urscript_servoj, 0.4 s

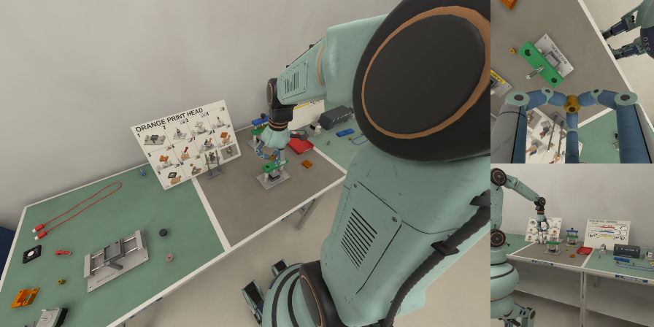R joints 21 0 114 3 57 -134, 350 -133 208, 0 -1 -100, -37 93 -1, 19, tips 0 -18 131, 15 9 131, -15 8 131. Torso joints 255. Base. Head -31 48. Camera 41 170 652, 57 -34 -74, -52 -86 0
servoj([0.3646, 0.0005, 1.9951, 0.0583, 1.0008, -2.3472])
rq_move(221)
set_thumb([0.000, -0.018, 0.131])
set_index([0.015, 0.009, 0.131])
set_middle([-0.015, 0.008, 0.131])
set_torso([0.255])
set_base([0.000, 0.000, 0.0000])
set_head([-0.5415, 0.8382])

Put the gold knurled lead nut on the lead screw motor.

servoj([0.4539, 0.1728, 1.8061, 0.0774, 1.0229, -2.6500])
rq_move(246)
set_thumb([0.000, -0.013, 0.129])
set_index([0.007, 0.004, 0.126])
set_middle([-0.007, 0.004, 0.126])
set_base([0.000, 0.000, 0.0001])
